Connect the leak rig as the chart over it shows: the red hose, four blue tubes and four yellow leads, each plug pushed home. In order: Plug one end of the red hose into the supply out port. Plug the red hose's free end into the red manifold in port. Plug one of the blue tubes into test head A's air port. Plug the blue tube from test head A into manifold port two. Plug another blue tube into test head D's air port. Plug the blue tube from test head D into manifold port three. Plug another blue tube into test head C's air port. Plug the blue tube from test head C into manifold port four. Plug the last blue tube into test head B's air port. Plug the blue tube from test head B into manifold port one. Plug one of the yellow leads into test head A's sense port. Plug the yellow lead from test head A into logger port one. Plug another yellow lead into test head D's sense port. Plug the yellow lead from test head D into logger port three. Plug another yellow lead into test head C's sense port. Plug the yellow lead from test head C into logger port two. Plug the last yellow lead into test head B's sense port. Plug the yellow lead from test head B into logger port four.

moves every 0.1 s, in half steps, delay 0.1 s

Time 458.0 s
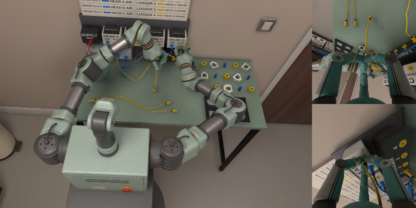C558 R546746497492514599413548486005t500490646i509505646m490506646e594725385 L515735456543590499423537552000t500508634i506496634m494496634e435709422

Rt498522486
Rt498522486
Rt498522486i472486479m530481475
Rt498522486
Rt498522486
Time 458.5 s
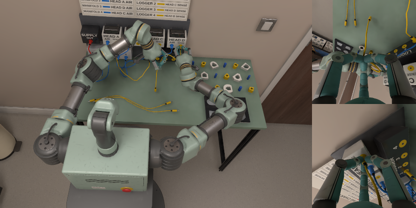C558 R546746497492514599413548486005t500490646i509505646m490506646e594725385 L515735456543590499423537552000t500508634i506496634m494496634e435709422

Rt498522487
Rt498522487
Rt498522486
Rt499517490i478489485m523485482
Rt500506497i492496496m509495495
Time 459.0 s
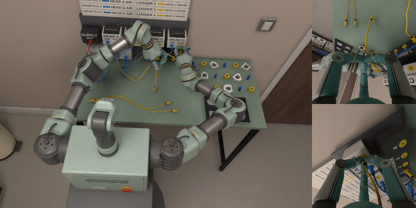C558 R546746497492514599413548486005t500490646i509505646m490506646e594725385 L515735456543590499423537552000t500508634i506496634m494496634e435709422

Rt500499500i501500500m499500500
R496496496t500498500i502501500m498501500
Rt500498500i502502500m498502500
Rt500497499i503502499m497502499
Rt500488500i510506500m490506500
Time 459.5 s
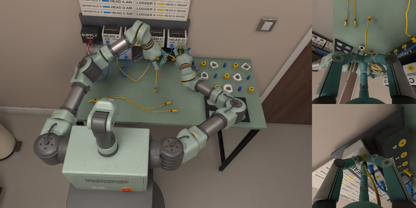C558 R545746497492514599413547486012t500486647i512507647m488507647e594725385 L515735456543590499423537552000t500508634i506496634m494496634e435709422

Rt500486499i510506500m490506500
Rt500490500
Rt500497500m496502500
hold
hold
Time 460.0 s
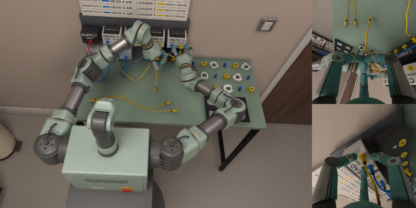C558 R545746497492514599413547486036t500473646i522512646m478513646e594725385 L515735456543590499423537552000t500508634i506496634m494496634e435709422

R499496494
R505488473496500502500
R515476448492500505500t500495500i504503500m496502500
R525460431485500512500t500489500i510506500m490505500
R534452422478498516500
